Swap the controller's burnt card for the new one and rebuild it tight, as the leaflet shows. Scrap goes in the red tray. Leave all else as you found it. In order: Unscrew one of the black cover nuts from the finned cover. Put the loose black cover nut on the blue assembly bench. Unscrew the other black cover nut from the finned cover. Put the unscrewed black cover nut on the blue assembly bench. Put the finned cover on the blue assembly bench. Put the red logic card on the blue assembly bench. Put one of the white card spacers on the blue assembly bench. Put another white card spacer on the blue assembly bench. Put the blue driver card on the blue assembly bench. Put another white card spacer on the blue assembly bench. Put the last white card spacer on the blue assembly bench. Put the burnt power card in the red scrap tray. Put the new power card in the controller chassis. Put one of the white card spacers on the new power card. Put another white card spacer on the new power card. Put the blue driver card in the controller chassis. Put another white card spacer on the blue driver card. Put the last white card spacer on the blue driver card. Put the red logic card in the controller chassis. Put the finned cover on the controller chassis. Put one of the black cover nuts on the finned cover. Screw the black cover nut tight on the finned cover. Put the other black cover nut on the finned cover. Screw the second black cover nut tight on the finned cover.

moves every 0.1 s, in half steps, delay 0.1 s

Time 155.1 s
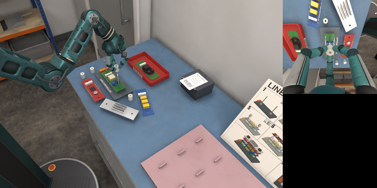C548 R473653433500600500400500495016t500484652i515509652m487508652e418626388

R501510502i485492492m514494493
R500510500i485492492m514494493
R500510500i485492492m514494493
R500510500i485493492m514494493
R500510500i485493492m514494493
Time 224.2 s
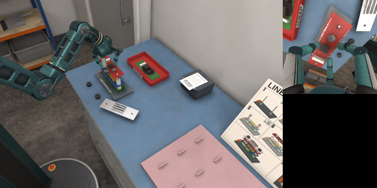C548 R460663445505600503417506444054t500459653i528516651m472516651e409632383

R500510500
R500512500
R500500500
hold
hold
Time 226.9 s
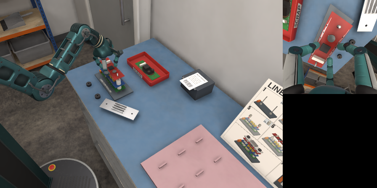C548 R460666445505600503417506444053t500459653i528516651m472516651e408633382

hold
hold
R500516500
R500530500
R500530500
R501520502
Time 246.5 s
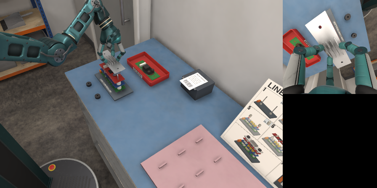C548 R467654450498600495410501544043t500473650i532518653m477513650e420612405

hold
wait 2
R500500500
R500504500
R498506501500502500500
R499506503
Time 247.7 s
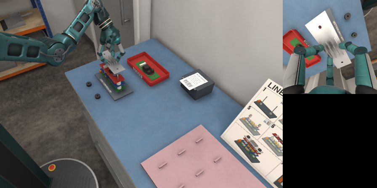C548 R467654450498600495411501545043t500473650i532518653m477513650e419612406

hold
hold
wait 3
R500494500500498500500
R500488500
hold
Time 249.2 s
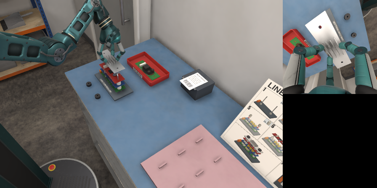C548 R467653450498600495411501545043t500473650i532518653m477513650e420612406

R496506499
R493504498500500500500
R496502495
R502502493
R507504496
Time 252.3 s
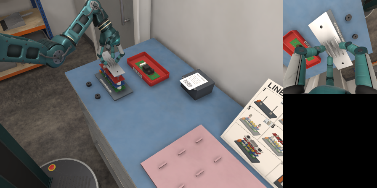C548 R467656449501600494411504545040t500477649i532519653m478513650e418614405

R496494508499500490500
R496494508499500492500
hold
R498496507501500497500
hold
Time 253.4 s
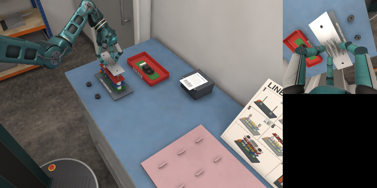C548 R466655449510599492411513544040t500478649i532519653m478513650e415615405

R498502507
R500502506
hold
hold
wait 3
R501502504504500501500
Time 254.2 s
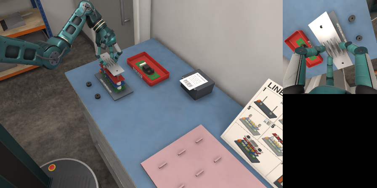C548 R465656450513599491412516544040t500478649i532519653m478513650e414616405

R501506504
R503508503503498501500
R503506503
R503504503
R502502506502500499500
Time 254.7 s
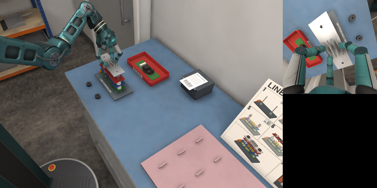C548 R466657450512599492411514544040t500478649i532519653m478513650e414616404

R501502508
hold
R498502507
hold
R497502505
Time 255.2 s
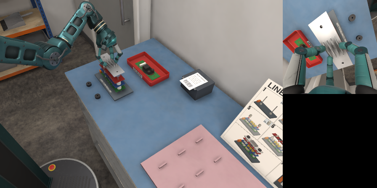C548 R466657450512599492411514544040t500478649i532519653m478513650e414616405

R499502503
R501502502
R503502503
R501504504
R500504506
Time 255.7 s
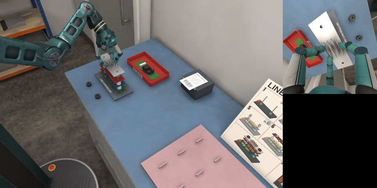C548 R466657450512599492411514544040t500478649i532519653m478513650e414616404

R500506506
R500508506
hold
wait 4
R502504506
R502498506
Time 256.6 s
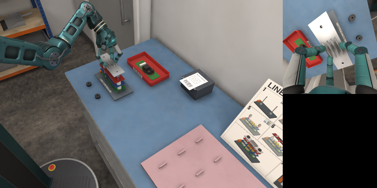C548 R466657450512599492411514544040t500478649i532519653m478513650e414616405

R503498503
R503498501
R500498500
hold
R498500501
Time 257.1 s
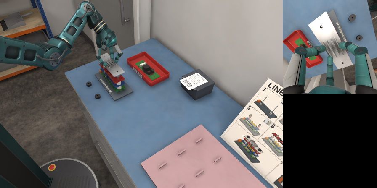C548 R466657449512599492411514544040t500478649i532519653m478513650e414616404

R497500503
R496500506
R498500507
R501500508
R504500507
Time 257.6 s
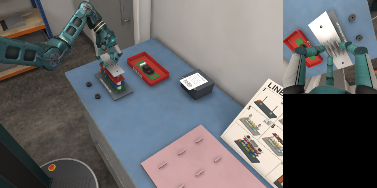C548 R465657450512599492411514544040t500477649i532519653m478513650e414616404

R505500503
R504500501
R503502501
R499506503
hold
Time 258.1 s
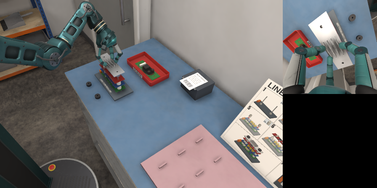C548 R466657450512599492411514544040t500478649i532519653m478513650e414616404

hold
hold
hold
hold
R501502504
R503500503502500499500
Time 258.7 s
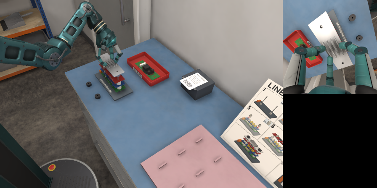C548 R466657449512599492411514544040t500478649i532519653m478513650e414616404

R503500501
R503500501
R503500503
R504500505
R501500504
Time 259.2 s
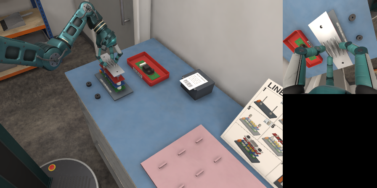C548 R466657450512599493411514544040t500478649i532519653m478513650e414616404

R499500503502500499500
R497500505
R498502507
R501502504
hold
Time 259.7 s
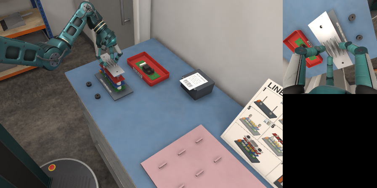C548 R466657450512599493412514545040t500477649i532519653m478513650e414616404

hold
hold
R501504504
R501506504
hold
hold
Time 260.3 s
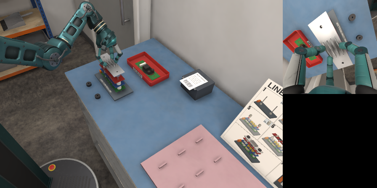C548 R466657449512599493412514545040t500477649i532519653m478513650e414616404

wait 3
R501500504
R501496502
R501494502
R500494500
hold
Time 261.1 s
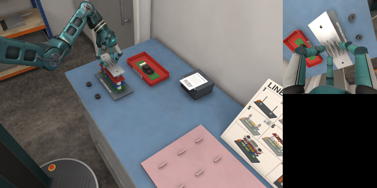C548 R466657450511599493412514545040t500477649i532519653m478513650e414616404

hold
hold
hold
hold
R500500500502498499500
R502500499
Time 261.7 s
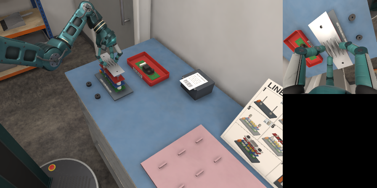C548 R466657449512599493412514545040t500477649i532519653m478513650e414617404

hold
R503502501
hold
R502502499
hold
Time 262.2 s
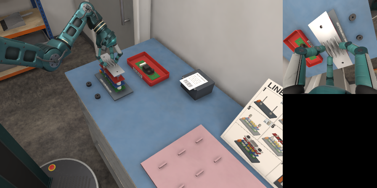C548 R466657449512599494411513544040t500477649i532519653m478513650e414617404

R502502499
hold
hold
R503502501
R503504501
R501506502
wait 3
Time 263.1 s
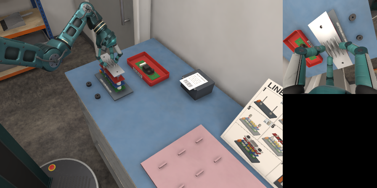C548 R466657449512599494411513544040t500477649i532519653m478513650e414617404

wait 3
R501504502
R500500500502498499500
R498500501
R497500503
hold
R497498505
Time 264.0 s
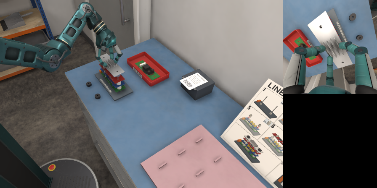C548 R465658449512599494411513544040t500477649i532519653m478513650e414618403

R498498507
R501498508
R502500506
R504500505
R506500504
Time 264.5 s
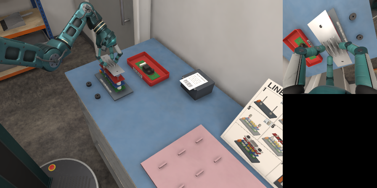C548 R466657450512599494411513544040t500477649i532518653m479512650e414617404

R507500502
hold
R506500500
R505500496
hold
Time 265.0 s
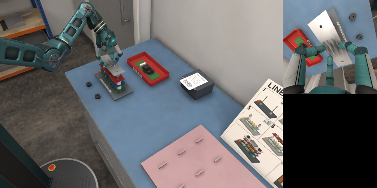C548 R466657450512599495411513544039t500477649i532518653m479512650e414617404

R501500496
R499500496
R497500497500500500500
R496500499
hold
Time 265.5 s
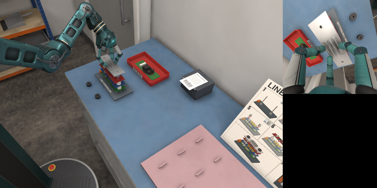C548 R466658449512599495412513545039t500478648i531518653m478513650e414618403

hold
R500500500500500500500
hold
R500498500t500499500i481489493m508495496
Rt500494502i488493496m502499499
R500496500t500486504i498499499m493504502
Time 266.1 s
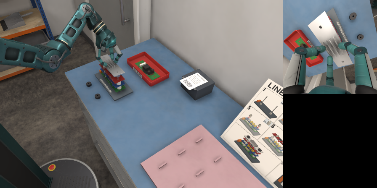C548 R466658449513599495412514546039t500478648i531518653m478513650e414618403

Rt500484503i503502499m487507502
Rt500488502i504502499m486508502
R500500500i504502500m491505501
Rm497502500
hold
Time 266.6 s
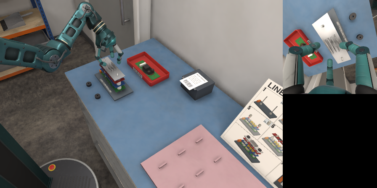C548 R465657449513599495412513545063t500460652i534520652m465520652e414618403

hold
R500498500
R500496500
R500494500501500504500
R499494498502500508500
R501496496503498510500
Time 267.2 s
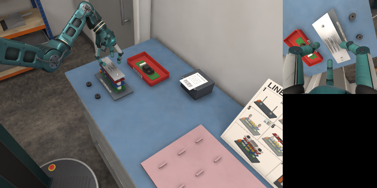C548 R465657449512599495412512545064t500460652i535520652m465520652e414617403

R501500496506498511500
R501502496506498513500
R501500496504498513500
hold
R499500498
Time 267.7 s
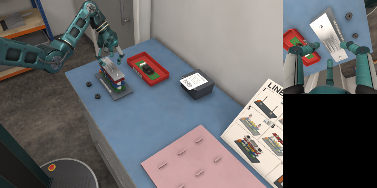C548 R465656449501600500410501544064t500460652i535520652m465520652e417617402

hold
hold
hold
R476502497t500504500i497498500m503498500
R448506494500498500500t500509500i492495500m508496500
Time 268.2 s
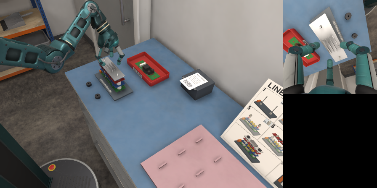C548 R465656448500600500410500544064t500460652i535520652m465520652e417617402

R417516491500496500500t500502500i499499500m501499500
R397528487500496500500t500504499i494496499m506497499
R397550487500496500500t500502500i498499500m501499500
R410570488501496502500t500504500i496498500m504498500
R432590491499494503500t500504501i496498501m503498501
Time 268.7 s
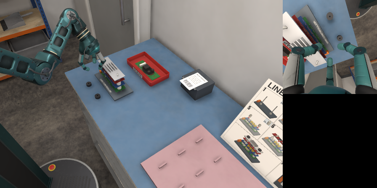C548 R441665446501600500409501541049t500467652i528516652m471517652e404627395

R451598493t500503500i497498500
R469586495500496500500i497498499m503499499
R483562499t500508497i490494496m510494496
R494532500t500501500i499500500m501499500
Rt500499501i502501501
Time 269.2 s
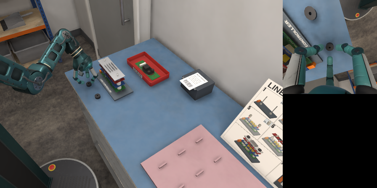C548 R431686445500600500407501538033t500474651i521512651m478513650e397632388

hold
hold
hold
R501512502
R503522501501500502500
R503524501
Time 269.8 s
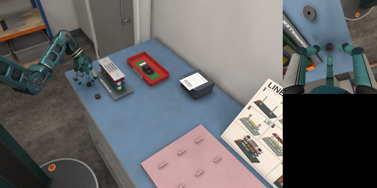C548 R431687445500600500407500538040t500472653i525514652m475514652e397632388

R501520502
R500512500
hold
hold
hold
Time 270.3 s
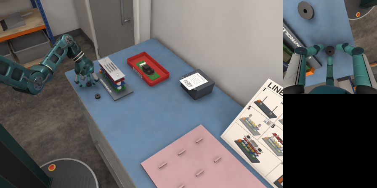C548 R432691445500600500407499538040t500472653i525514652m475514652e397632388

Rt500506500i496497500m504497500
R500502500t500512500i491495500m509495500
Rt500513500i490494500m510494500
Rt500502499i498499499m502499499
Rt500505497i494496497m506496497
R500496500t500509495i488493494m511494494
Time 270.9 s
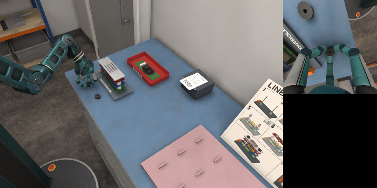C548 R432691445500600500407499538024t500481653i518511653m482510653e397632388

R500478500t500511495i486492493m513492493
R503454501500496500500
R511432507500482500500m512493494
R522418516500468500500t500509496
R531410524500456500500
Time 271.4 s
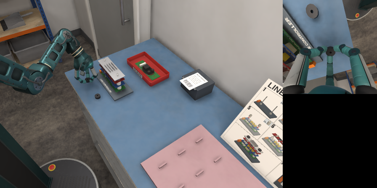C548 R432683446500600500405499532021t500483652i518510652m483510651e398632388

R538410527499448498500
R542420531499446498500
R544434532500448500500
R539456529500448500500
R533472525500446500500
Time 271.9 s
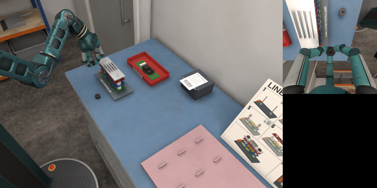C548 R442661453500600500401500487021t500483652i518510652m483510651e403628394

R531482524500446500500
R533488523502446499500
R530492522502452499500
R525498517502462499500
R516498511500474500500
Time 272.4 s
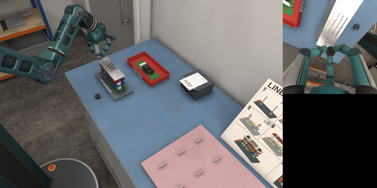C548 R451656460500600500418500442021t500483652i518510652m483510651e410625396

R511498507500484500500
R503500503
hold
hold
hold
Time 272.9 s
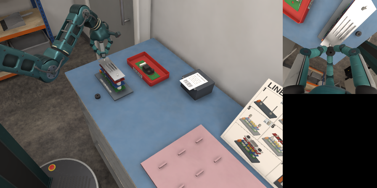C548 R454656461500600500427500432021t500483652i518510652m483510651e412624396

hold
R500502500
R503504501
R503508501i486491493m512494495
R503510501
R502510499
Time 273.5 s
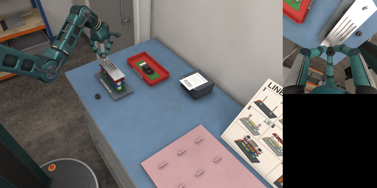C548 R454657462500600500427500432021t500483652i517510652m483510651e412624396

R500510500
R500510500
R500510500
R500510500
R500510500
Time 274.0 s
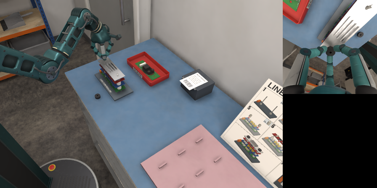C548 R454660462500600500427500432021t500483652i517510652m483510652e412624395

R500510500
R500510500
R500510500
R500510500
R500508500
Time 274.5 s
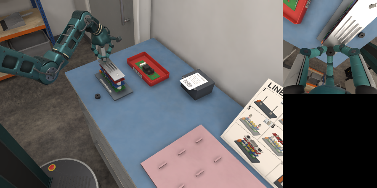C548 R454662462500600500427500432021t500483652i517510652m483510652e411625395

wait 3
Ri487491493m512494494
Ri487491493m512494494
Ri487491493m512494494
Ri487491492m512494494
Ri487491492m512494494
Rt500504499i493495497m506497498
R500500500t500500501i500500501m500500501
Rt500499500i501500500m499500500
Rt500499500i501501500m499501500
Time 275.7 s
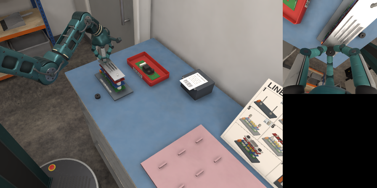C548 R454663462500600500427500432023t500482652i518510652m483510652e411625395

Rt500498499i502501499m498501499
Rt500497500i502501500m498501500
R499500498t500492500i506503500m494504500
R497500497t500492500
R499500503
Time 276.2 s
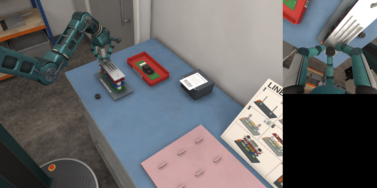C548 R454663462500600500427500432034t500475652i522513652m478513652e411625394

R502502514
R501502521
R492500521
R484498516
R478500509i496498500
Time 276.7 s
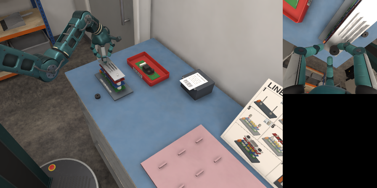C548 R453664465500600500427500432044t500471652i529517653m475514652e411624397

R477500506i493496499
R475500508i491495498
R479500513i490494498
R482500516i490494497
R488500521i490494497
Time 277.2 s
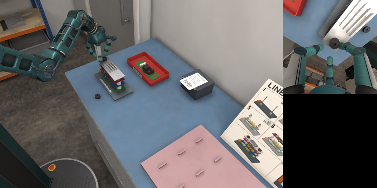C548 R448664467500600499427500432043t500471652i528516654m475514652e409624397

R494500525i492495497
R505500522
R515498514i503502501
R520498504i505503502
R525500498i507504502
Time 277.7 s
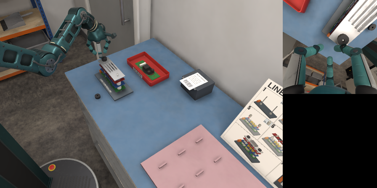C548 R448664472500600500427500432036t500471652i519511650m475514652e409621401

R528502495i508505502
R532504494i510506503
R532506489i512507504
R527508485i514508505
R521508481i515509505
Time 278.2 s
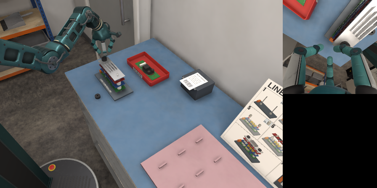C548 R454663472500600500427500432035t500472652i518510649m475514652e412619402

R515508476i516509505
R510508472i516509505
R503506470i512507503
R495500478i504502501
R485502486i501500500
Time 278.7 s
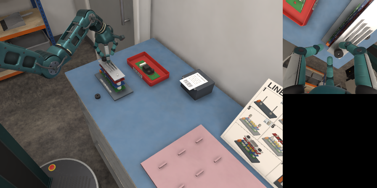C548 R457663466500600500427500432047t500472652i533519655m475514652e414621399

R480502496i498499500
R480502502i497498499
R478502503i495497499
R477502501i495497499
R478500503i493496498
